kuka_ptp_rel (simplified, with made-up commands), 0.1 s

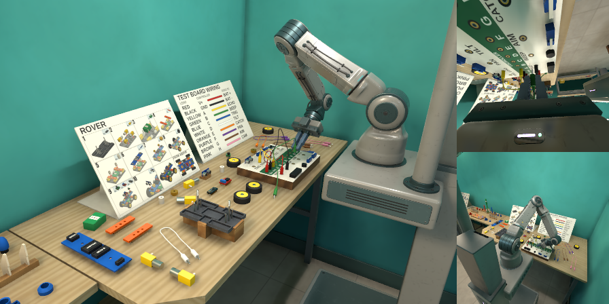R joints -3 58 -52 129 -106 -89 -7, 368 -87 105, 13 73 -68, -98 18 1, 10. Torso joints 537. Base. Camera -73 1168 609, 47 -80 -38, -85 -52 2

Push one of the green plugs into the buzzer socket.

PTP_REL {A1 0.39, A2 0.61, A3 0.59, A4 -0.14, A5 0.46, A6 0.27, A7 -0.45}
GRIP(0.0)
